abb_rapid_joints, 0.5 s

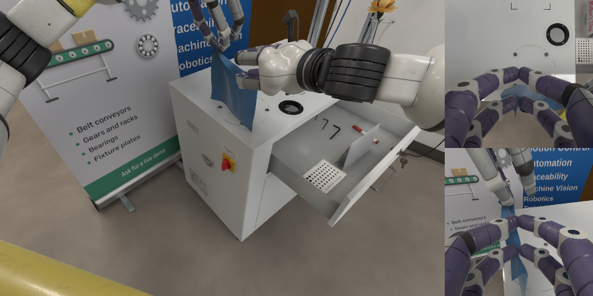R joints 98 27 -93 112 -144 43 -21, 791 136 1090, 66 67 -34, 71 -70 0, 0, tips 29 -10 235, 29 9 236, -29 12 236, -29 -13 236. L joints 94 30 -62 77 -98 98 -80, 888 235 1117, 31 -21 -93, -57 -82 0, 0, tips 29 9 235, 29 -10 236, -29 -14 236, -29 11 236. Torso joints 534. Camera 148 23 1401, 67 20 -71, 29 -96 0
T_ROB_R: MoveAbsJ [98.0,27.0,-92.5,111.7,-144.4,42.6,-20.9], vmax, fine, tool0;
T_ROB_R: g_MoveTo 0.0;
T_ROB_R: Set_thumb [29.5,-9.9,235.0];
T_ROB_R: Set_index [29.5,9.4,235.7];
T_ROB_R: Set_middle [-29.5,12.1,236.0];
T_ROB_R: Set_ring [-29.5,-12.8,235.6];
T_ROB_L: MoveAbsJ [93.9,29.8,-62.3,76.6,-98.2,98.0,-79.5], vmax, fine, tool0;
T_ROB_L: g_MoveTo 0.0;
T_ROB_L: Set_thumb [29.5,9.0,235.3];
T_ROB_L: Set_index [29.5,-10.4,236.0];
T_ROB_L: Set_middle [-29.5,-13.6,235.8];
T_ROB_L: Set_ring [-29.5,11.3,236.1];
Set_torso [534.4];

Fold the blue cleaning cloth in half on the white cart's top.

T_ROB_R: MoveAbsJ [95.0,29.6,-94.7,106.9,-145.7,35.2,-24.2], vmax, fine, tool0;
T_ROB_R: g_MoveTo 0.6;
T_ROB_R: Set_thumb [29.5,5.4,228.0];
T_ROB_R: Set_index [29.5,-14.2,224.6];
T_ROB_R: Set_middle [-29.5,-12.1,224.7];
T_ROB_R: Set_ring [-29.5,11.1,223.9];
T_ROB_L: MoveAbsJ [92.1,25.0,-64.1,69.4,-101.3,92.7,-82.6], vmax, fine, tool0;
T_ROB_L: Set_thumb [29.5,-7.5,227.6];
T_ROB_L: Set_index [29.5,14.8,224.3];
T_ROB_L: Set_middle [-29.5,11.1,224.1];
T_ROB_L: Set_ring [-29.5,-13.3,224.4];
